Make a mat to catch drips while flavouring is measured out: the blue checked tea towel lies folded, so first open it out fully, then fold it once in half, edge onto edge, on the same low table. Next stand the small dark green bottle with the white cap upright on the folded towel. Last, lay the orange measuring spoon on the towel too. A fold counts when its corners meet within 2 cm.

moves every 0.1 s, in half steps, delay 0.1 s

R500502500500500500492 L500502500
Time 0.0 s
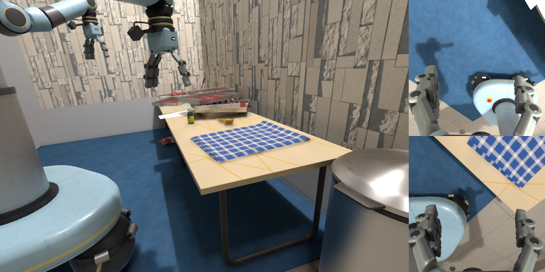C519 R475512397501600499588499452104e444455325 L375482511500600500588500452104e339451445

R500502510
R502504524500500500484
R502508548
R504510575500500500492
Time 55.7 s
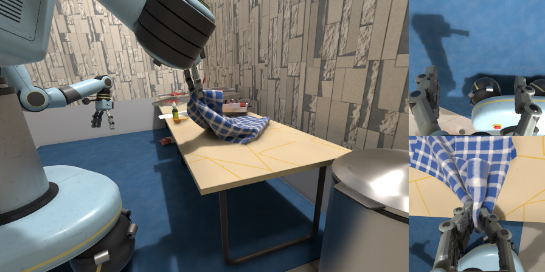C519 R495521417517597515532509406005e492487332 L368565498489597478588500452104e336518441

hold
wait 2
R503502492498500496500
R510502483495502489500
R518502469490502480500
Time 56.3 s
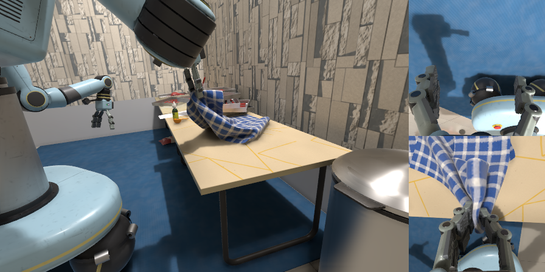C519 R496521416518597514533508406005e492486331 L368565498489597478588500452104e336518441

R525502456487504473500
R528502449485504469500
R531500444482504467500
R531500444483504465500
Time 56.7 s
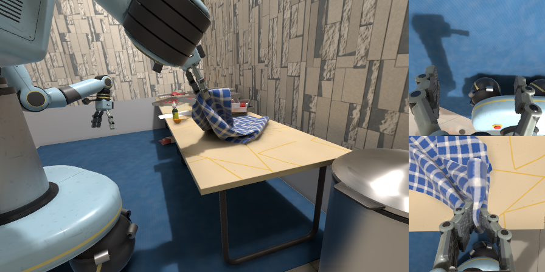C519 R501521407538592505530493405005e490486327 L368565498489597478588500453104e336518441

R531500444483506465500
R531500444483506465500
R531500444483506465500
R531498444483504465500
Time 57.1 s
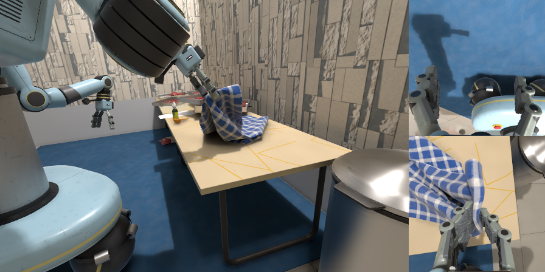C519 R507521397557582494524477406005e483488322 L368565498489597478588500453104e336518441

R531498444482504467500
R533500445481504469500
R537504446481506471500
R548508448481508479500
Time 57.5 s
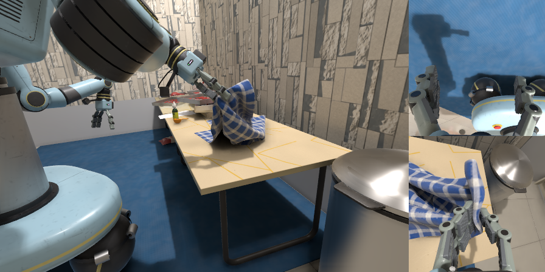C519 R515520384576563482513459410005e475489315 L368565498489597478588500453104e336518441

R558514451479508487500
R567518453479510495500
R572518453478512496500
R575518456478512499500
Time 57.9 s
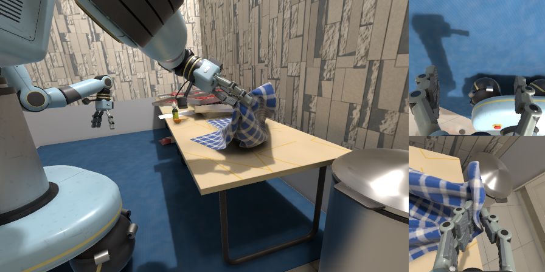C519 R526522374579553471504447415005e483480313 L368565498489597478588500453104e336518441

R574520457478510499500
R574520460480510500500
R574522463483510500500
R575528476489506505500
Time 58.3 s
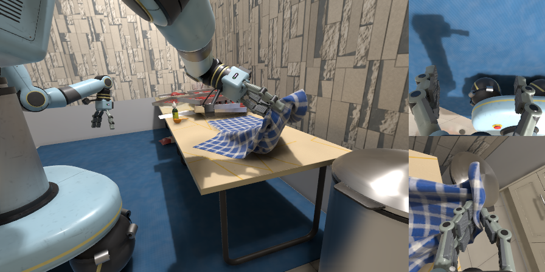C519 R545526364576546455496433426005e490474316 L368565498489597478588500453104e336518441

R575536486497504508500
R575540496503502510500
R575542503506500512500
R574542507508498513500
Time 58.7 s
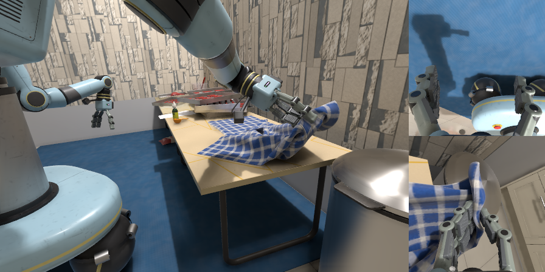C519 R559532361573548450496430428005e492477320 L368565498489597478588500453104e336518441

R568540508508498513500
R551530505507498510500
R534520505505498506500
R516510505
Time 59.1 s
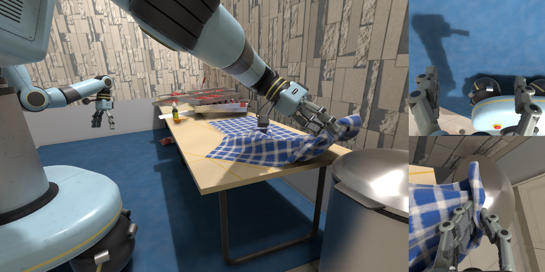C519 R574540361568556453503434425005e493481326 L368565498489597478588500452104e336518441

hold
hold
hold
hold
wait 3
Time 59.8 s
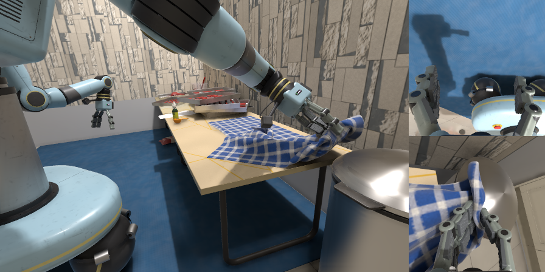C519 R575541362568557454504434425005e493482327 L368565498489597478588500453104e336518441

R503504500498502503500
R506506499493504510500
R508510499487506515500
R512510501483508520500
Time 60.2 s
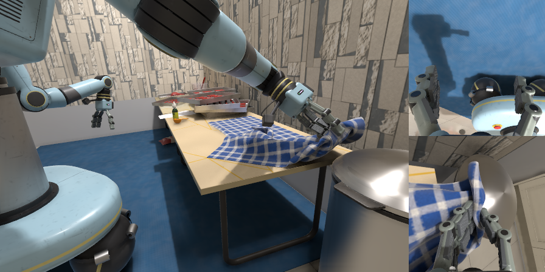C519 R576541362564559450505432427005e493483329 L368565498489597478588500452104e336518441

R513512499479510525500
R513512499478510526500
R513512499478510526500
R514510501477510525512
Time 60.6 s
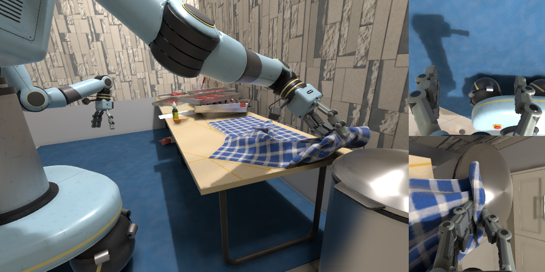C519 R578544361549561437514424437005e494490343 L368565498489597479588500452104e336518441

R513510499481508523500
R510508497484506518522
R508504493489504512500
R506504492
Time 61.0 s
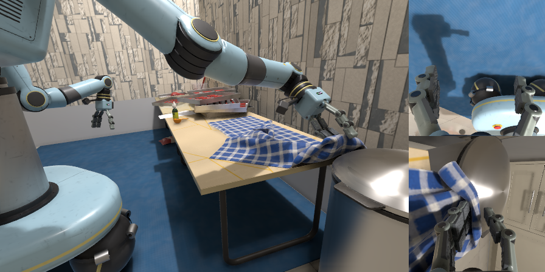C519 R581545361535558426523419447029e496492360 L368565498489597479588500452104e336518441

R507500488
R506498482
R509496477500500500500
R510496473
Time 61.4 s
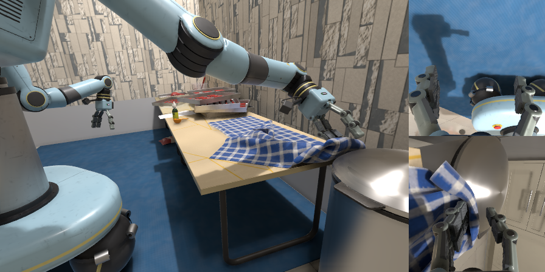C519 R582545358534558426523418447031e497491361 L368565498489597478588500453104e336518441

R510494473
R510492473
R510494473
R509494474
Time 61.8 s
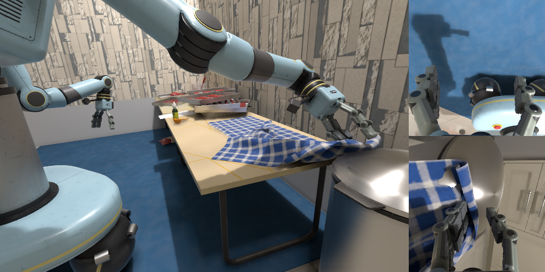C519 R584544353534558426524418447031e498489357 L368565498489597478588500453104e336518441

R507496480
R504498488
hold
hold
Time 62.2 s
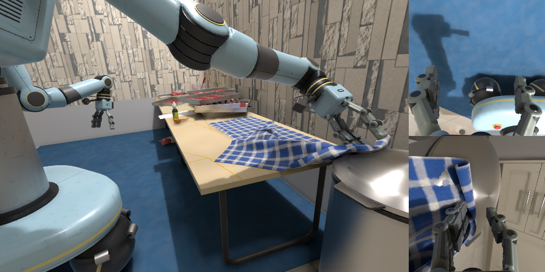C519 R585542348534558426524418447031e499488355 L368565498489597478588500453104e336518441

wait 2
R502500497503500502512
R503500492511500505524
R505496489521500508500
R507494488528500513528
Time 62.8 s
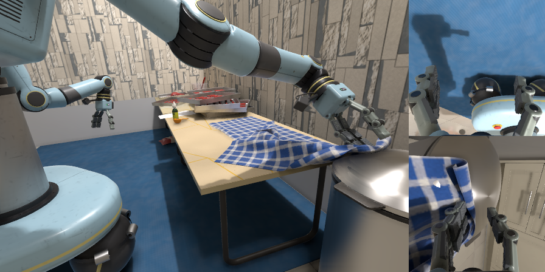C519 R586542348533561428525421445038e500487353 L368565498489597478588500452104e336518441

R505494486533500516500
R506496485535500516514
R507498483535500516500
R509500484537500517511
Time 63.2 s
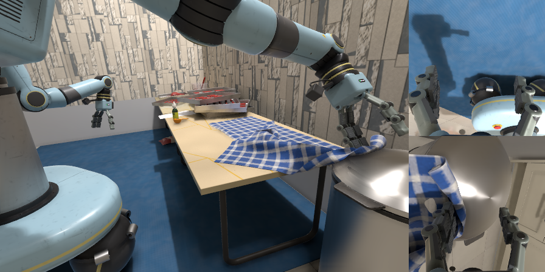C519 R587540345526578443532438429072e503477343 L368565498489597478588500453104e336518441

R509502484535500516500
R508502486532500514500
R505502489525500511500
R505502494518500506500
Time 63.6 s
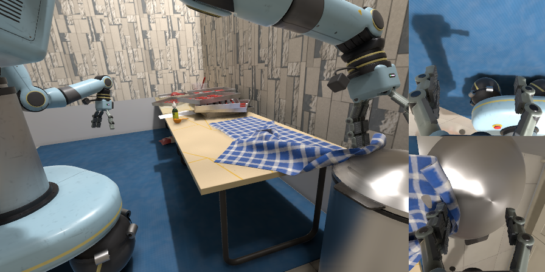C519 R589540342516592465538461416083e506469338 L368565498489597478588500453104e336518441

hold
R501502498
hold
hold
R501502496
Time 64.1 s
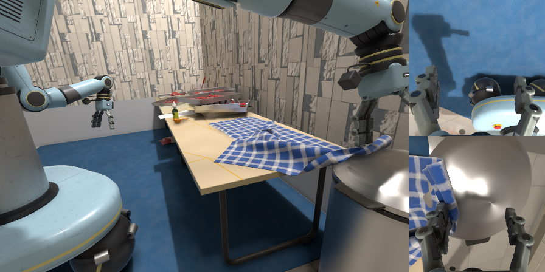C519 R589540341513595472539469413083e507467338 L368565498489597478588500452104e336518441

R501502488497500500500
R504500478494500498500
R505500474494500498500
R508498469492500497500
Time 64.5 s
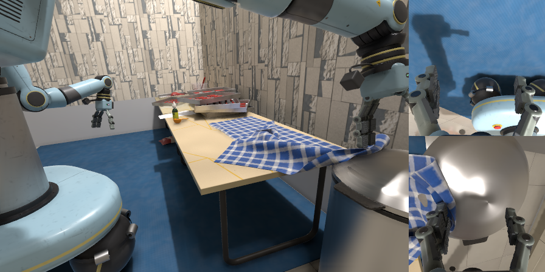C519 R590540339513595471539468414083e507467337 L368565498489597478588500452104e336518441

R508496466
R507496463497500498500
R508494462
R507494463498500499500
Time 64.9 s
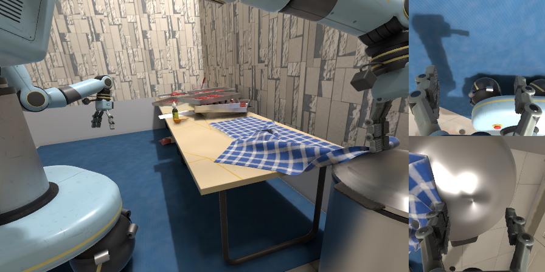C519 R591539332515593467539464415083e507465336 L368565498489597478588500453104e336518441

R506494465
R506496472
R505498484
R503500492
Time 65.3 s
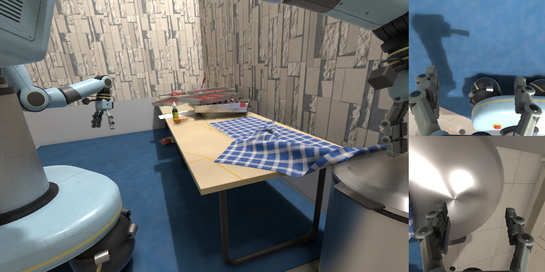C519 R592538324516593466538463416083e508463335 L368565498489597478588500453104e336518441

hold
R500502500
hold
hold
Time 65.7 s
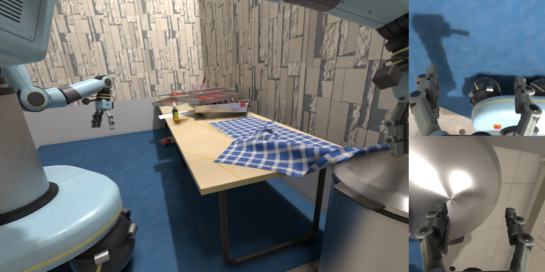C519 R593538323516593466538463416083e508463335 L368565498489597478588500453104e336518441

R492500511499498504497
R481498529498494509500
R468496551498488513494
R453496570496484519493
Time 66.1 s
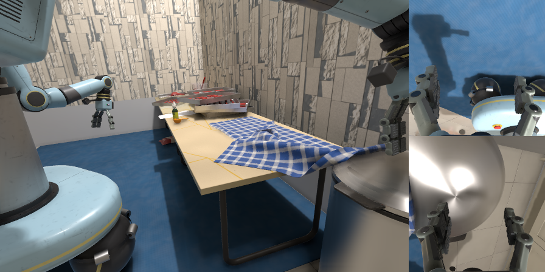C519 R591537326514593466541463417080e508463334 L368565498489597478588500452104e336518441

R445494581495480524500
R442492586495478524497
R440494585495478524500
R438496581495476524496
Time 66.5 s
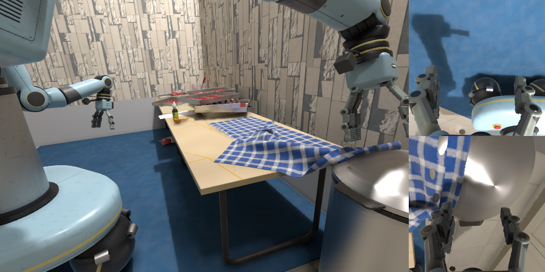C519 R580536342505593463557467425070e507463333 L368565498489597478588500452104e336518441

R438500574496472519500
R434502566498470516497
R433506560498466513500
R432508559499466512497
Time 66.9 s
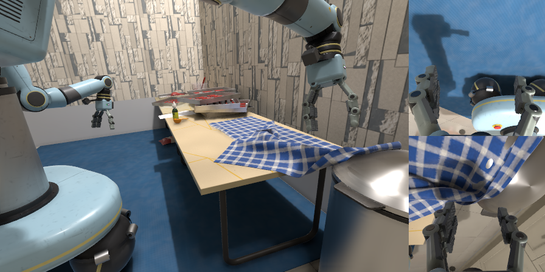C519 R567535358500592460575474439063e506466333 L368565498489597478588500452104e336518441

R432508559499466512500
R433508557499466512496
R433508557499464512500
R433508555499464512500
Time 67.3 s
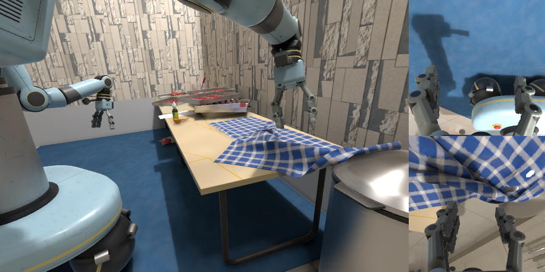C519 R553536370503591459590479461055e503470332 L368565498489597478588500453104e336518441

R432512542499466512500
R430518528498466509495
R426522513498466509500
R425524504500464510500
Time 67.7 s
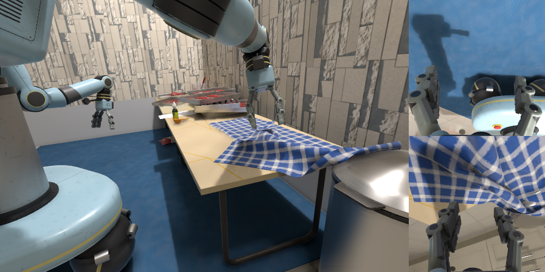C519 R538539379508591459598485486050e499478332 L368565498489597478588500452104e336518441

R426526500500464510500
R426526500500466510496
R428524499500468510500
R433522500501470508500
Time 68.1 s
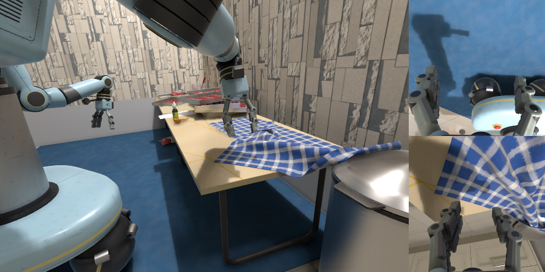C519 R522543380513591461599492512046e493481327 L368565498489597478588500453104e336518441

R448518499501476506500
R466514500499484504500
R484508501
hold
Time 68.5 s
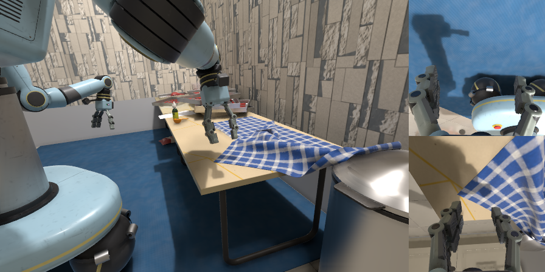C519 R512547380515592464596495529046e487485323 L368565498489597478588500453104e336518441

hold
R497506498505500504500
R495512496510500507500
R492518491513502512500
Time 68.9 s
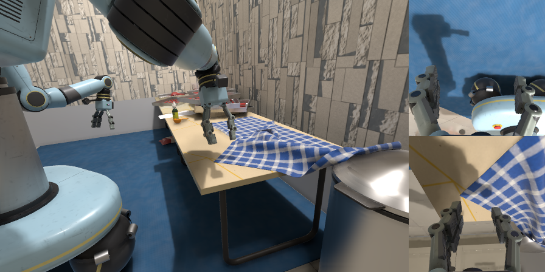C519 R510547380514592465595497531046e487484323 L368565498489597478588500453104e336518441

R488522489519504519500
R487524488520504520500
R488526493519504519500
R491530496515502513500
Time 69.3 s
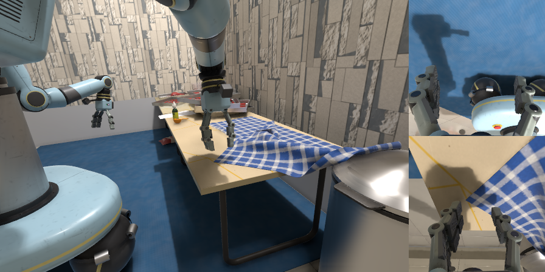C519 R508552377504597476596504529046e496467318 L368565498489597478588500453104e336518441

R496532499508500509500
R497526500
R499520502502500501500
hold
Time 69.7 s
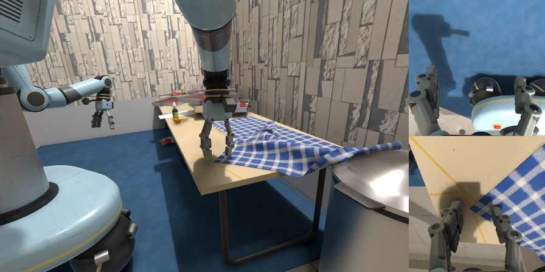C519 R507557377496598482595509529046e496466317 L368565498489597478588500453104e336518441

R500506500
hold
hold
R502512501
R503520502
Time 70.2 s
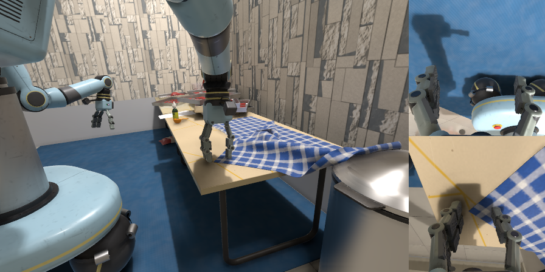C519 R507558377496598483595509529046e495468317 L368565498489597478588500452104e336518441

R502518501
hold
R498512499
hold
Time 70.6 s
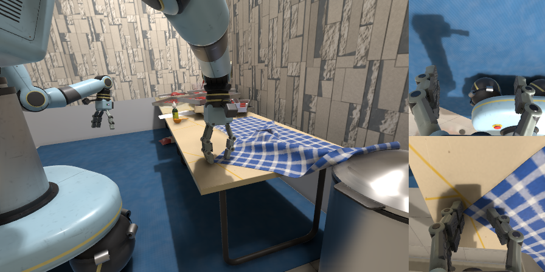C519 R507560377497598483595508529043e493471317 L368565498489597478588500452104e336518441

hold
R500508500
hold
R500506500
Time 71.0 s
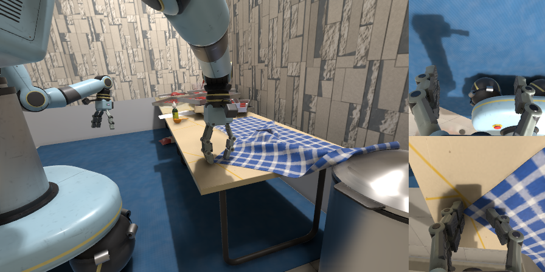C519 R507560377496598483595509529043e493471317 L368566498489597478588500453104e336518441

R500506500501502498492
hold
hold
hold
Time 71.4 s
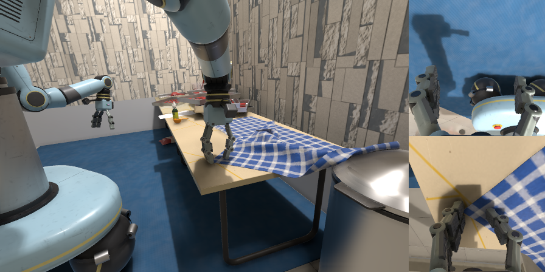C519 R507560377496598483595509528041e493470317 L368565498489597478588500453104e336518441

hold
hold
hold
hold
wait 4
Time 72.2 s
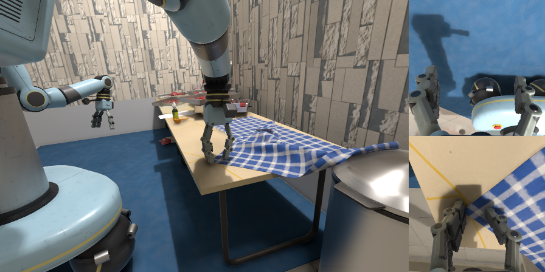C519 R507559377496598483595509528038e493470317 L368565498489597478588500453104e336518441

hold
hold
hold
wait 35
R503508500498500499490
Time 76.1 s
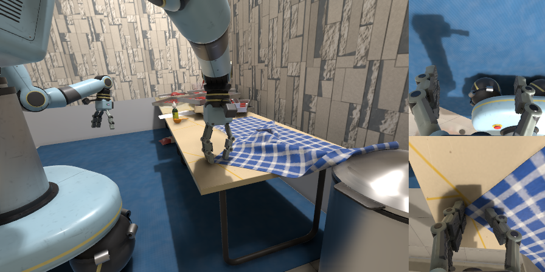C519 R507559377496598483596509528038e493470317 L368565498489597478588500453104e336518441

R503508500498500499490
R503508500501500498490
R503510500501500498490
R503508500500500497493
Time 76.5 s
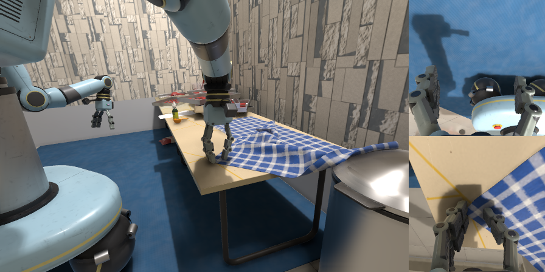C519 R507559377496598483595509529027e493470317 L368565498489597478588500453104e336518441

hold
R503510500498500499494
hold
hold
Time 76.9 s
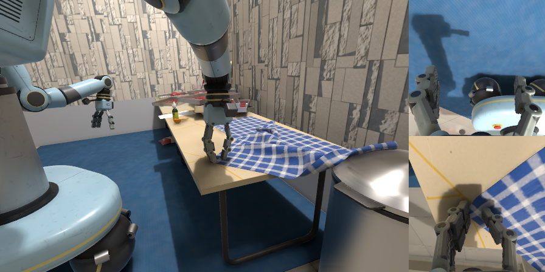C519 R507559377496598482595509529024e493471317 L368565498489597478588500453104e336518441

hold
R503510500501502498490
R503510500501502498490
hold
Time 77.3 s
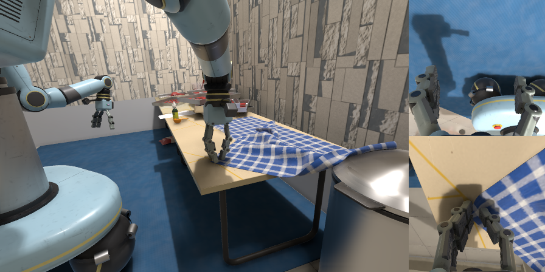C519 R507559377495598483595510529011e493470317 L368565498489597478588500452104e336518441

hold
R503510500500500497496
hold
hold
hold
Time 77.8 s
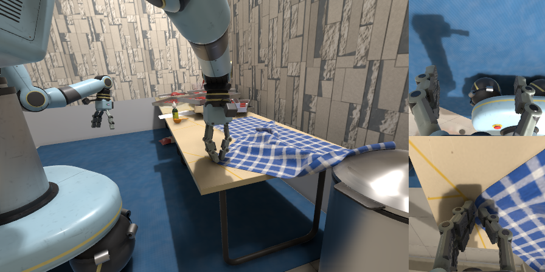C519 R507559377496598483595509529006e493470317 L368565498489597478588500453104e336518441

hold
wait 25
R504510498500502497495
hold
hold
